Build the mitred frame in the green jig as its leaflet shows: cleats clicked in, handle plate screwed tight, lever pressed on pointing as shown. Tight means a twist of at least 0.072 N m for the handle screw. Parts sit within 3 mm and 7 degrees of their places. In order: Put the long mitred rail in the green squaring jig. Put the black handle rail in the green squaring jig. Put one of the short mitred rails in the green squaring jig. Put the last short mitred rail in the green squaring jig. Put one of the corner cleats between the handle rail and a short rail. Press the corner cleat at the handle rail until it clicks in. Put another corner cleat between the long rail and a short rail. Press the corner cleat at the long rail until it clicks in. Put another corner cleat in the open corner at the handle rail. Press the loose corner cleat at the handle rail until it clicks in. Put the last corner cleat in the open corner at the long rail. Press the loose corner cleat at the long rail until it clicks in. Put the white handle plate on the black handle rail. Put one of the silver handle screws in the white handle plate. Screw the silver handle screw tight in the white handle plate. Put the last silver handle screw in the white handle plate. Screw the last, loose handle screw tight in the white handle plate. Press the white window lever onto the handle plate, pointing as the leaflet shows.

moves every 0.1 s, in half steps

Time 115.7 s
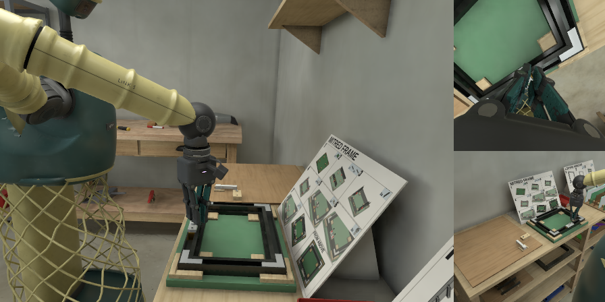C514 R484585416500600501422501438008e384477372

R498518500
hold
hold
hold
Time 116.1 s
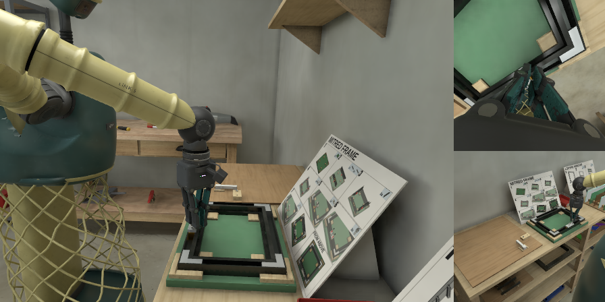C514 R484586416500600500422500438008e384477372

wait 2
R500502502
R498506504
R500508504
R500510502
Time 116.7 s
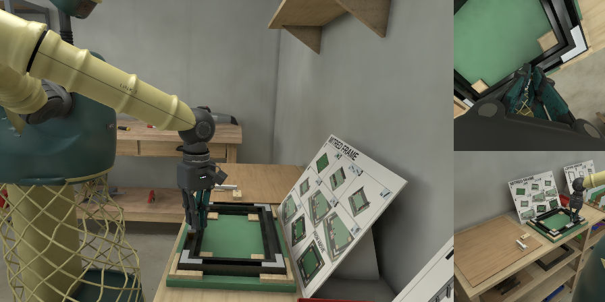C514 R484588416500600500422500438008e385478372

R500510502500502500500
R500500502500500500500
R498498502
hold
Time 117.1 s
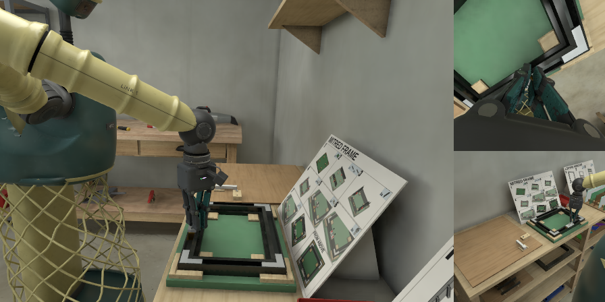C514 R484588416500600500422500438008e385478372

hold
hold
hold
hold
R500498500500502500500
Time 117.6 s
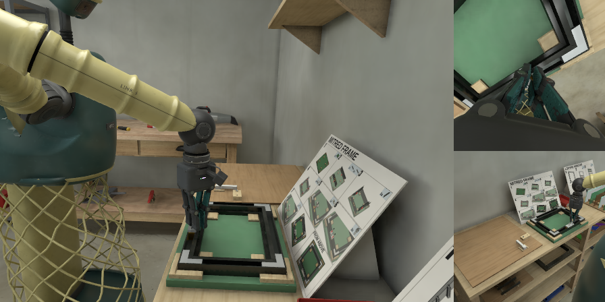C514 R484588416500600500422500438008e385478372

R500494500
R500498502
R500506502
R500510500
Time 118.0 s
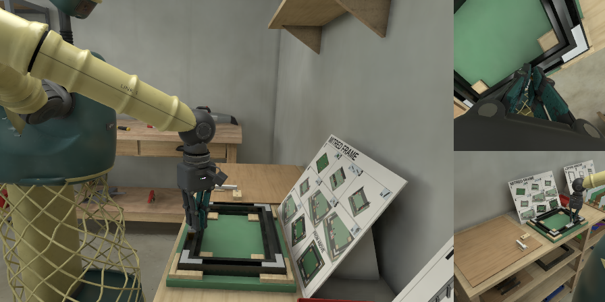C514 R484588416500600501421500438008e385477372

R500500502
hold
R500500500
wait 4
R498498502
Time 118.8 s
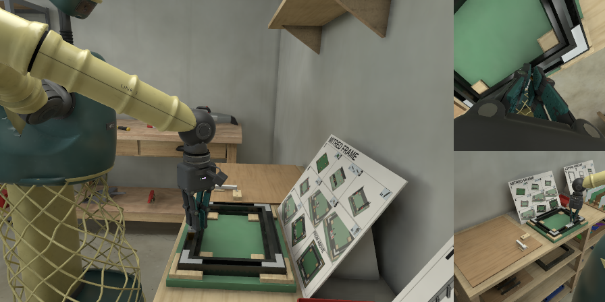C514 R484588416500600501421500438008e385477372

R498496502498500498500
R498498502
R500504502
R500508500
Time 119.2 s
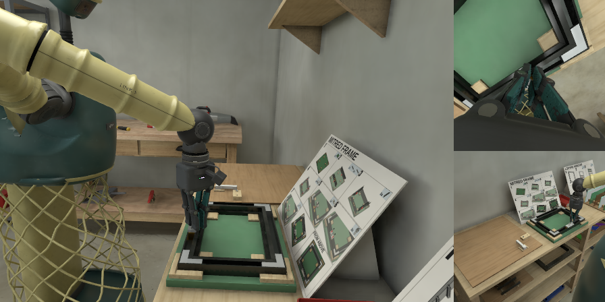C514 R484588416500600500421500438008e385477372

R500500502
R500500500
hold
hold
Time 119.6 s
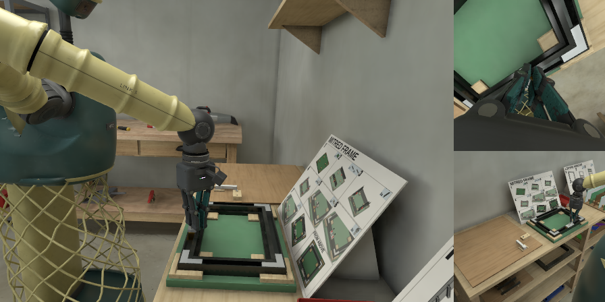C514 R484588416500600500421500439008e385477372

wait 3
R500498500
R502496500500500502500
R502498500
R500504500
